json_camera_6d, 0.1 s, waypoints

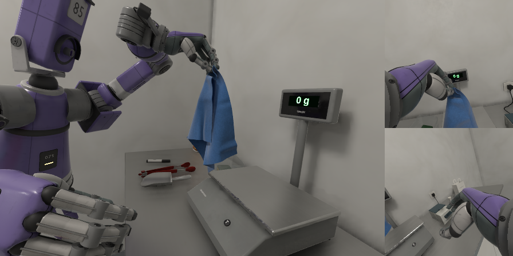R -104 108 228, 69 43 59, 67 -7 -74, 55, tips 15 12 124, 21 82 125, 4 82 125, -12 82 122. L 51 -159 462, 61 79 -1, -73 56 -38, 0, tips 16 -42 123, 22 -54 126, 4 -51 124, -13 -48 122. Camera 1290, 4 -98 -17
{"right": {"position": [-0.104, 0.108, 0.228], "rotation": [0.273, -0.902, 0.335, 0.673, -0.069, -0.736], "gripper": 0.055, "thumb": [0.015, 0.012, 0.124], "index": [0.021, 0.082, 0.125], "middle": [0.004, 0.082, 0.125], "ring": [-0.012, 0.082, 0.122]}, "left": {"position": [0.051, -0.159, 0.462], "rotation": [0.299, -0.240, -0.924, -0.733, 0.563, -0.383], "gripper": 0.000, "thumb": [0.016, -0.042, 0.123], "index": [0.022, -0.054, 0.126], "middle": [0.004, -0.051, 0.124], "ring": [-0.013, -0.048, 0.122]}}

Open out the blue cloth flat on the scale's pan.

{"right": {"position": [-0.104, 0.108, 0.228], "rotation": [0.280, -0.897, 0.341, 0.678, -0.067, -0.732], "gripper": 0.056, "thumb": [0.015, 0.011, 0.124], "index": [0.021, 0.082, 0.125], "middle": [0.004, 0.082, 0.125], "ring": [-0.012, 0.082, 0.122]}, "left": {"position": [0.019, -0.146, 0.417], "rotation": [0.301, -0.295, -0.907, -0.709, 0.566, -0.420], "gripper": 0.000, "thumb": [0.017, -0.059, 0.116], "index": [0.020, -0.041, 0.120], "middle": [0.004, -0.048, 0.123], "ring": [-0.013, -0.048, 0.122]}}
